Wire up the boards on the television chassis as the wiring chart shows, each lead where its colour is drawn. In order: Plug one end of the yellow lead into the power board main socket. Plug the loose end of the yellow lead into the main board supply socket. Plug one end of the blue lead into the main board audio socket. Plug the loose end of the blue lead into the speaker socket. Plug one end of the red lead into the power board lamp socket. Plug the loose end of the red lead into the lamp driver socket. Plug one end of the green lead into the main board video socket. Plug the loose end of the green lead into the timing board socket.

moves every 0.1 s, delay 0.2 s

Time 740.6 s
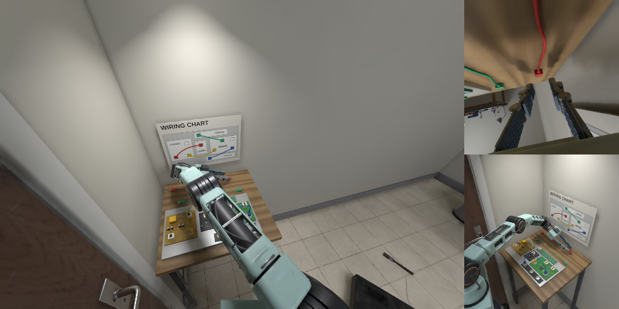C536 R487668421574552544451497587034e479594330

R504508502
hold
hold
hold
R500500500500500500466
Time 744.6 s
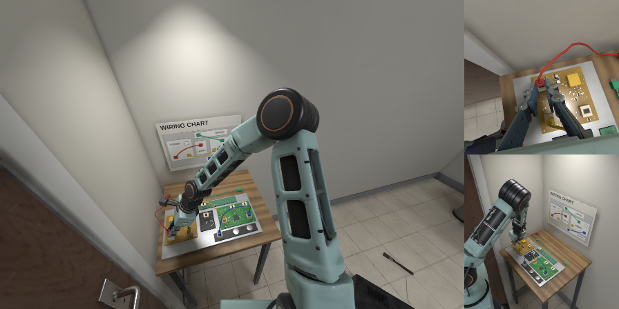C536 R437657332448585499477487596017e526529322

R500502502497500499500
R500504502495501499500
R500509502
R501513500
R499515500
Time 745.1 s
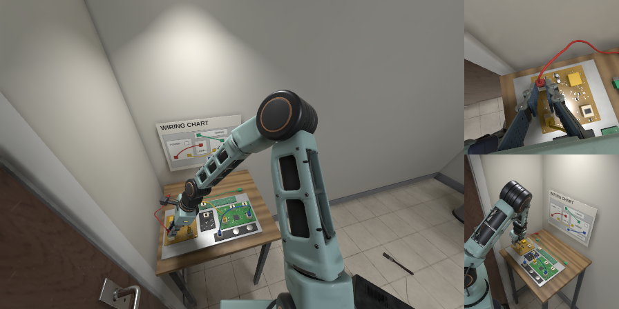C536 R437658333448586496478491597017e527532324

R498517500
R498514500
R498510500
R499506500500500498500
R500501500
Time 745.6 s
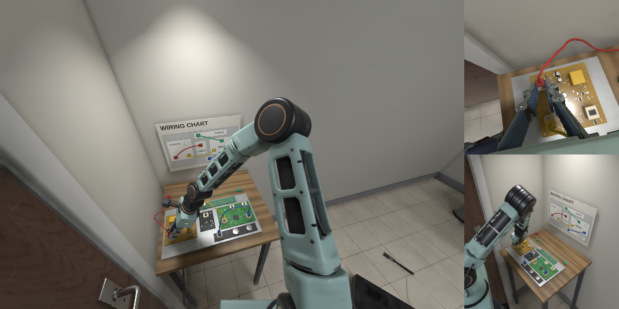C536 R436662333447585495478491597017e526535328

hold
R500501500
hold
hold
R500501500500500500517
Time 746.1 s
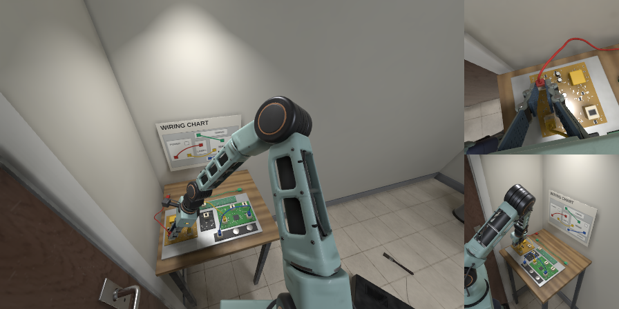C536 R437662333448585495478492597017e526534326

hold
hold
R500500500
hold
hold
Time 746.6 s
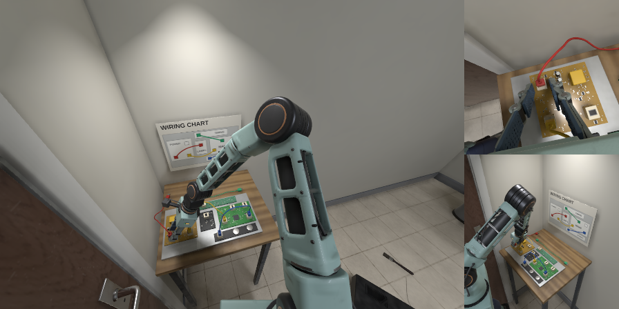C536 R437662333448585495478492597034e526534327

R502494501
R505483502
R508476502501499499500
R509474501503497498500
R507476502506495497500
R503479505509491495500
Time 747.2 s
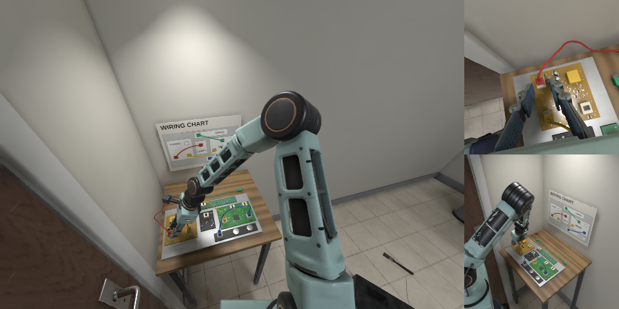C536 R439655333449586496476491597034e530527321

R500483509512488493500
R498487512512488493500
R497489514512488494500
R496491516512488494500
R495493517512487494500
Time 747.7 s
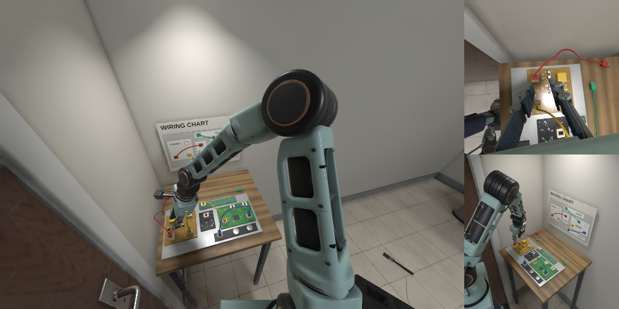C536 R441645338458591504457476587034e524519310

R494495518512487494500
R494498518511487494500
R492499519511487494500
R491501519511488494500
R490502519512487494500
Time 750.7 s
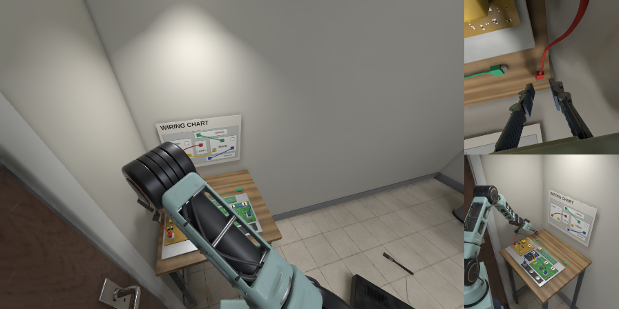C536 R412667385474574561406495465034e468548302

R499508503
hold
hold
R500500500
R500500500500501500466
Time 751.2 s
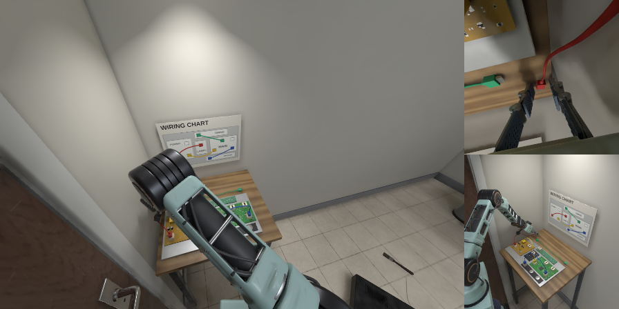C536 R411672386474576560406495466034e467552304

hold
hold
hold
hold
hold
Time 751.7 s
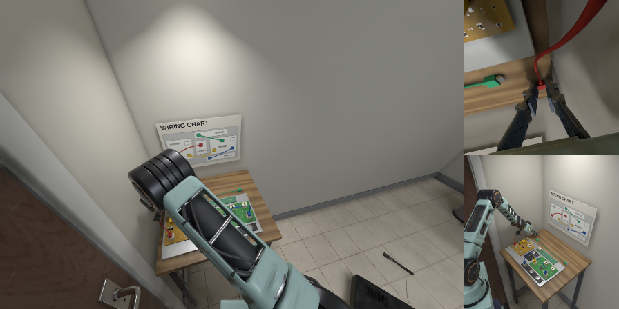C536 R411672386474576560406495467017e467552304

R500500500499500501500
R501497500496502502500
R503494500493505503500
R507490499490507504500
R512489497487509505500
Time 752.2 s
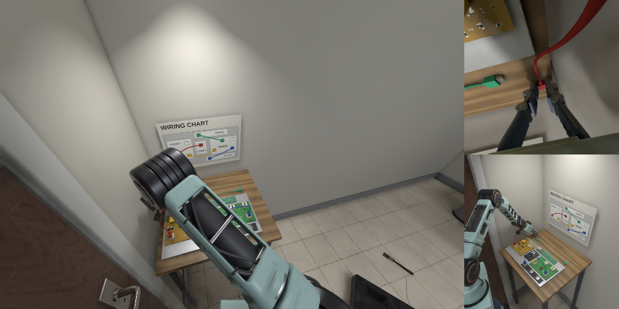C536 R412671386474577558405491469017e470550306

R517488495485510507500
R519488494485510507500
R520487493485510507500
R522488492485510507500
R523488493486510508500
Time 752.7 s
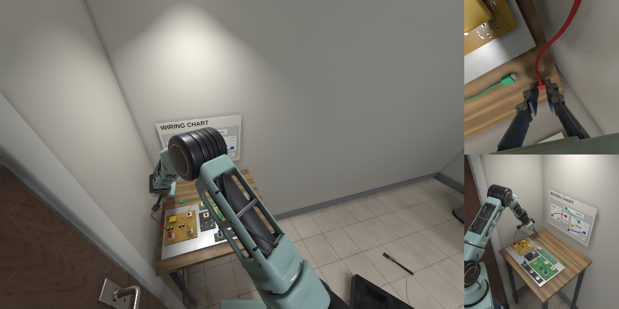C536 R419665383474587542404475491017e489542319

R524488493486511507500
R524489493486511507500
R523490492486511507500
R525491492486511508500
R525492492486511508500
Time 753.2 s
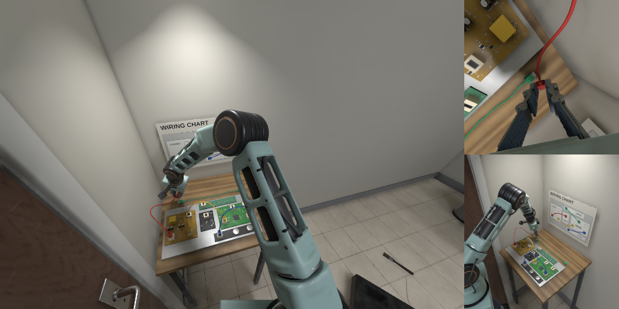C536 R432658379468591525409463518017e511537326

R525492492486512507500
R524492491487512507500
R523493491487512507500
R522494492487511507500
R522495491486511507500
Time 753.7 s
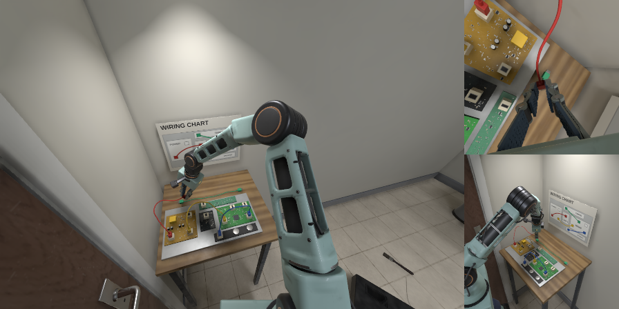C536 R445653374459591511422459547017e531536329

R523495491486512507500
R524495491487512508500
R523495492487511508500
R522496491487511507500
R520497490487511507500
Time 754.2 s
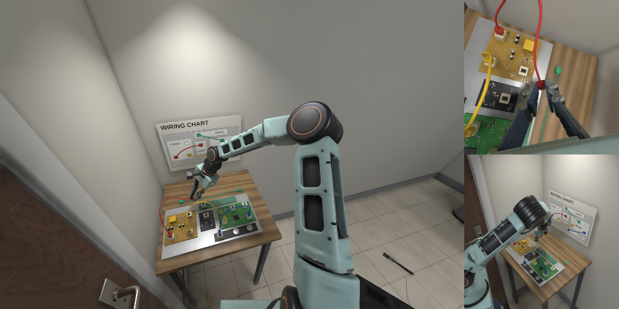C536 R457649369447585499441464573017e551539329

R519499490487512508500
R518502492488512508500
R514505494488511508500
R511509495488510508500
R508514495491509506500
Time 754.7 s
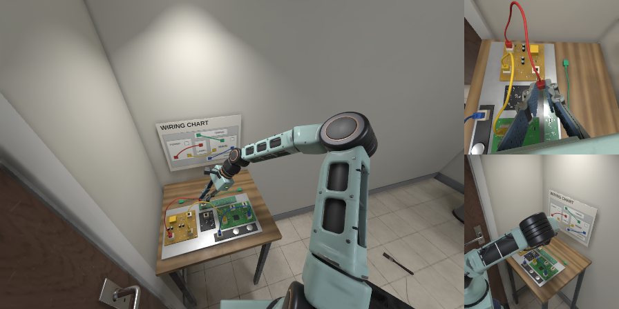C536 R467648365435576493464477591017e569546327

R506518494494506505500
R505517487497503502500
R505513482
R504507487
R502502496
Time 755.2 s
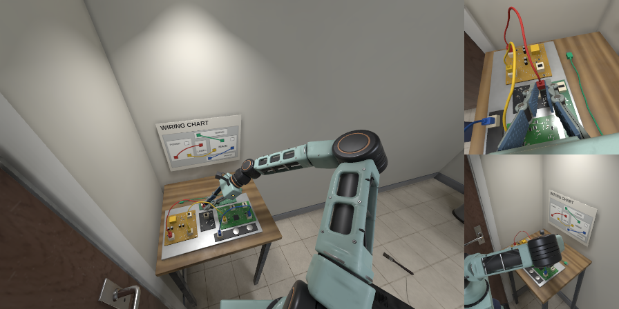C536 R471655361427568492477487596017e577555327

hold
hold
hold
R499501501495500499500
R498503502490500498500
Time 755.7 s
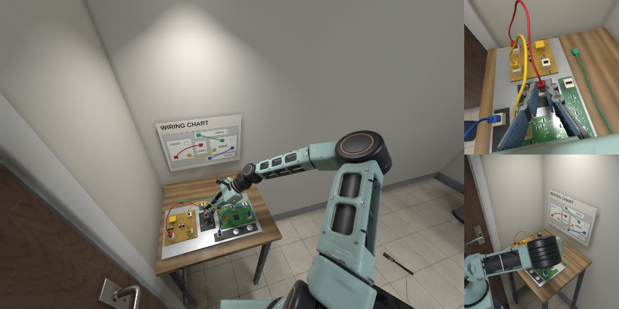C536 R472657357428569492477486596017e578554327

R499507501
R500511499498500499500
R500515499
R498520499
R498520499
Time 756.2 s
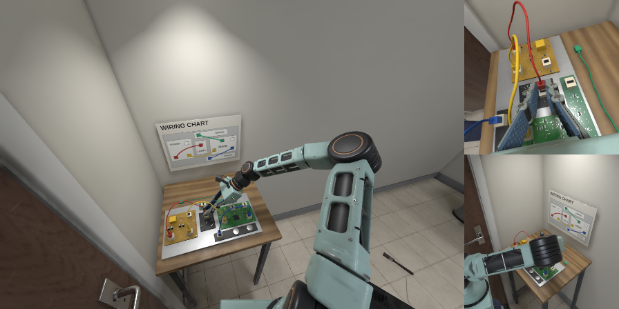C536 R471659359428568486477495597017e575558331

R497510500
R499504500
R500500500
R500499500
hold
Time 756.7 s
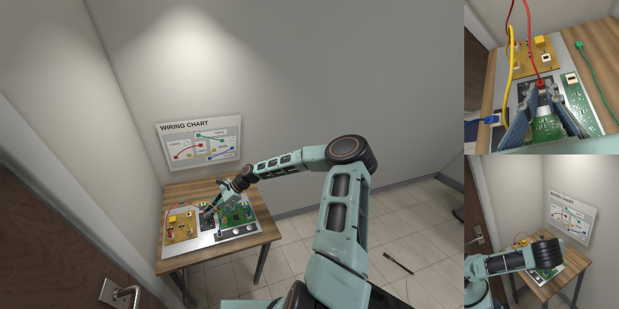C536 R471662358429569486477496597017e576559331

hold
R499502500
R499506500
R499509500
R498511500
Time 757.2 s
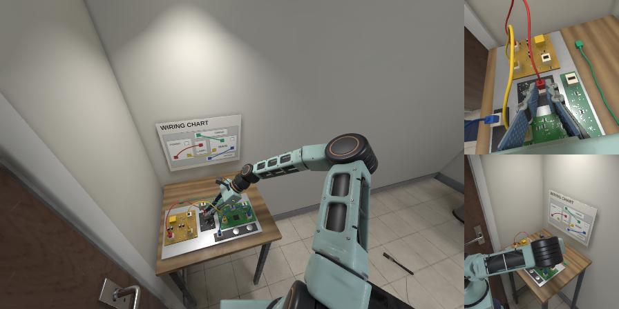C536 R471662358429569486477496597017e575559331

R498511500
hold
R499507499
R500504500
R500503500
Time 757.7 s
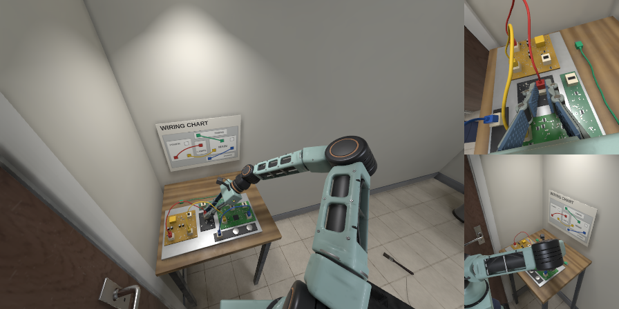C536 R471662358428568486477496597017e576560331

hold
hold
R500503499501500499515
R500503499500500499513
hold
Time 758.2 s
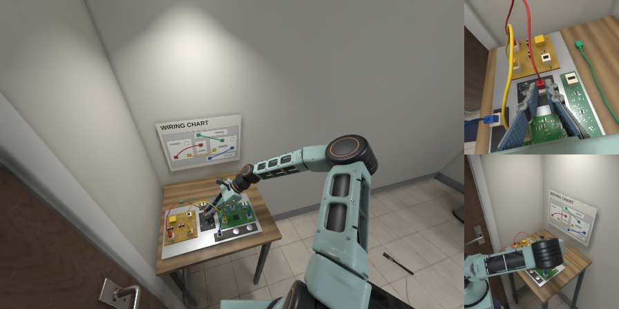C536 R472662358429569486477496597019e576559331

hold
R503495501
R508485503
R511478504501500498500
R511477504502500495500
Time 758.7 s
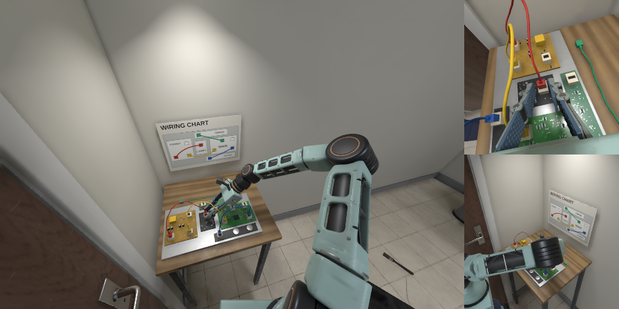C536 R473660358429569486477496597030e576557329

R507483505503500491500
R503490509504500486500
R501495514505500483500
R500497518505500482500
R502499520505500482500
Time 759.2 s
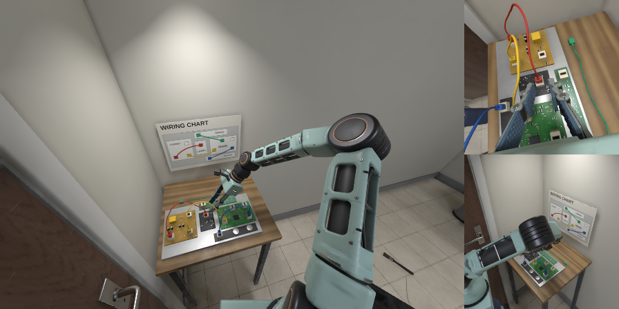C536 R477652363445583491476495597030e564539325

R503500522505500481500
R505502521505501481500
R507503520506501481500
R509504518506500481500
R511505518506500481500
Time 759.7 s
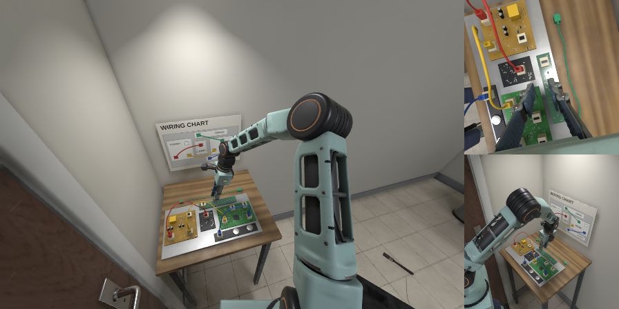C536 R479653374477597500475494597030e539531324

R513505518506501481500
R516506516505501481500
R518506515505500481500
R518506515505500481500
R518505514505500481500
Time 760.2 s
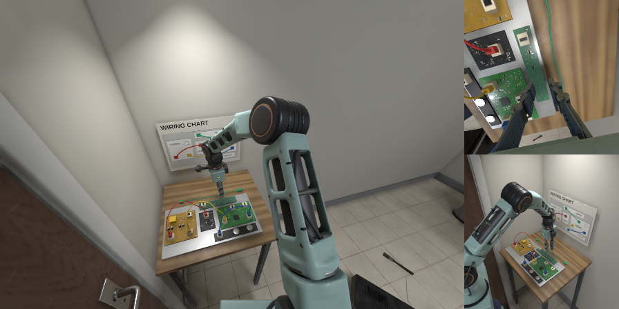C536 R486655384511599509473494596030e519533325

R517505514505501481500
R518507515505501481500
R517508516505500481500
R516508516505500481500
R514508515505501481500
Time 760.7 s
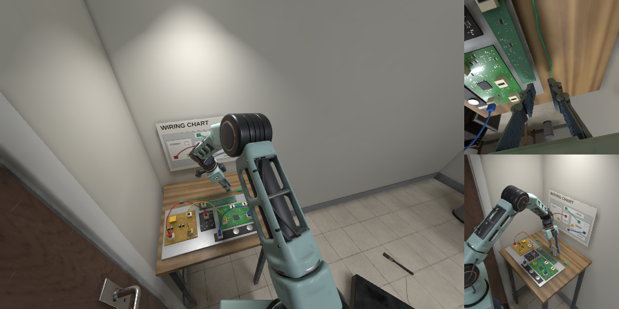C536 R496659392545587518472495596030e504543327

R513510514505501481500
R511511513505500482500
R508511509504500483500
R505510505503500486500
R502507502503500491500
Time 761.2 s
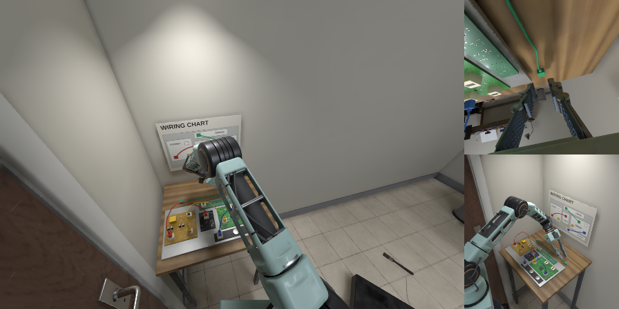C536 R503664400572566523472497596030e489562331

hold
hold
hold
hold
hold
R504507501500500500504
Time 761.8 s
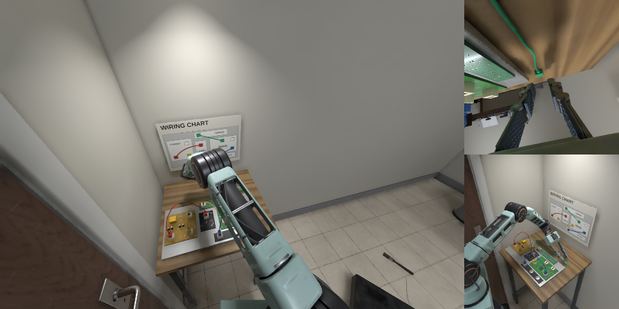C536 R503665400577559525472496596030e486568330

R508515502500499500500
R509517503
R507514503
R504508501
R502503500
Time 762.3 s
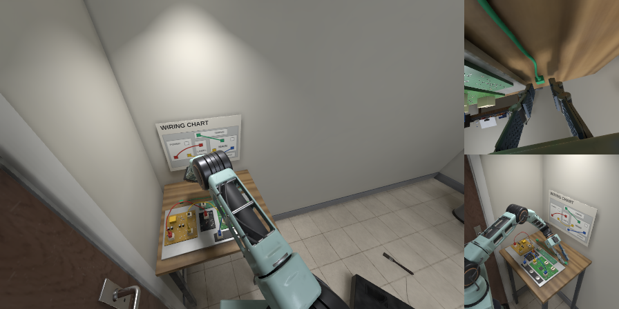C536 R507672401577559525471496596034e486572332

hold
hold
R500500500500500500466
hold
hold
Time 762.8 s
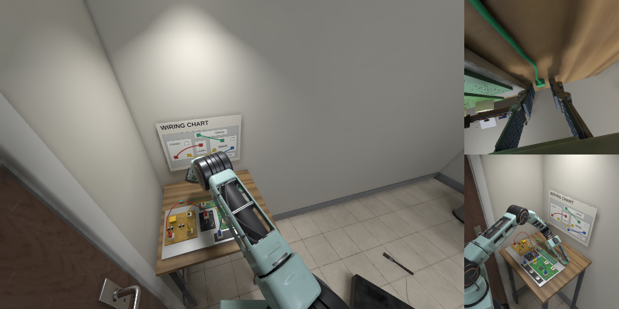C536 R507672401577559525471496596033e486572332

hold
hold
hold
R500499500500500501500
R500495500499500504500
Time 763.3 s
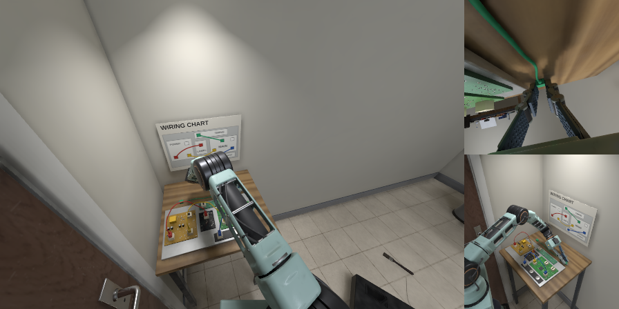C536 R507672401577559525471496596017e486572332

R501491499498500509500
R503487497496500513500
R505484496495500516500
R506484494495500518500
R506485492495500518500
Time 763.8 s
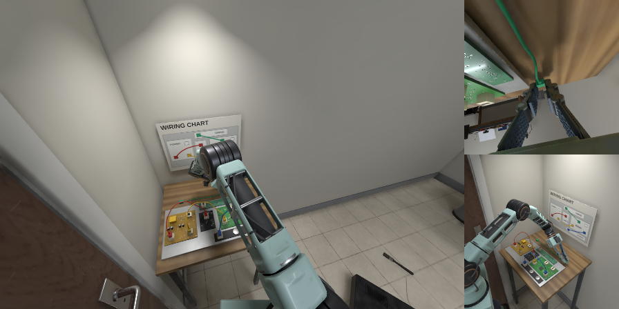C536 R508667400564573523471495596017e496557332

R505487489494501518500
R504488488494501518500
R503489487495500518500
R502491485495500518500
R501492484494500518500
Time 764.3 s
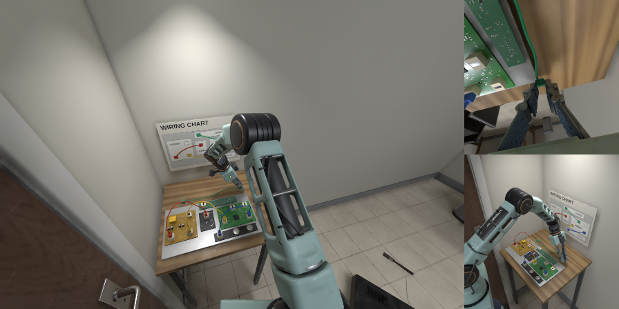C536 R511660394536592515473495596017e516538328

R500492484494500518500
R498494483494500518500
R495495482494500518500
R495496482494500518500
R494497481494500518500
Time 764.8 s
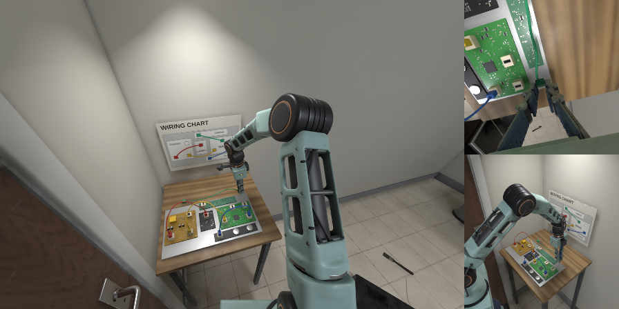C536 R510655385503600505474495597017e537530323

R493500481494500518500
R492502481495500518500
R493503482494500518500
R493504484494500518500
R494507487494499519500
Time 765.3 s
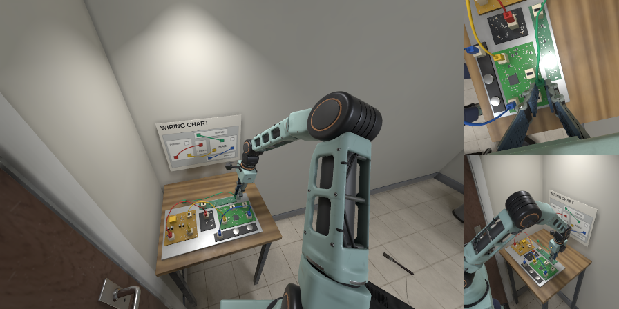C536 R506655375470595496476497597017e556531321

R495508489495500518500
R497507494496500515500
R498505497497500511500
R500503499498500506500
hold
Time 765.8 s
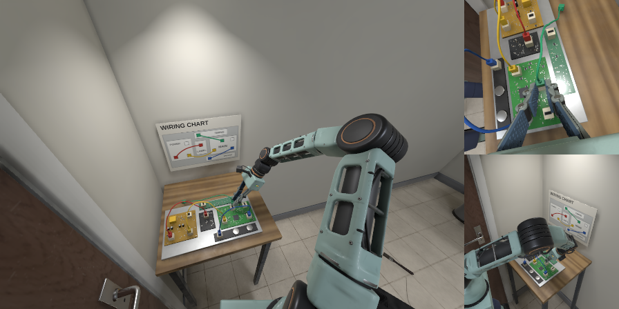C536 R504658370444582488476498597017e575544322

hold
R500501500
hold
hold
hold
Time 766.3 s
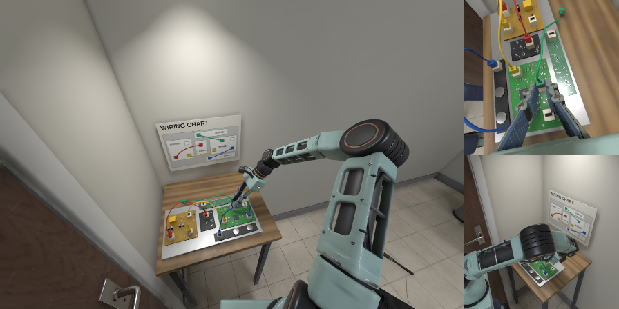C536 R504658370443581488476498597017e576545323

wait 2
R500504499500500501500
R500507498
R500510498501500501500
R500511499
R499512499
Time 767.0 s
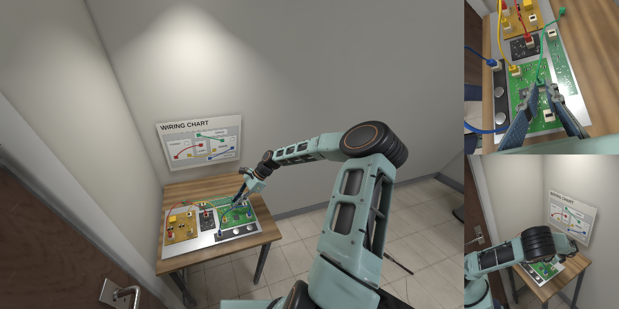C536 R504660369442580488476498597017e577547323

R498515498
R498512498
hold
R499506498
R500502499
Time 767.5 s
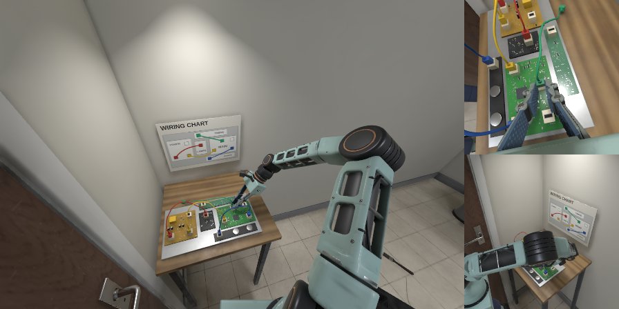C536 R503663370440579489476496597017e578550325

R500501499
hold
hold
hold
R500501499500499499515
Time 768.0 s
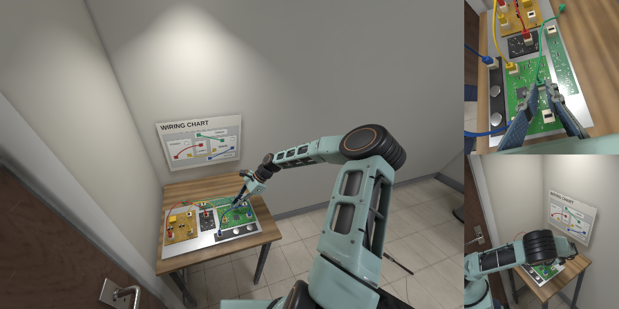C536 R504663369441580489476496597017e578549324

R500501499500499499513
R500501499
hold
R503494500
R506485502
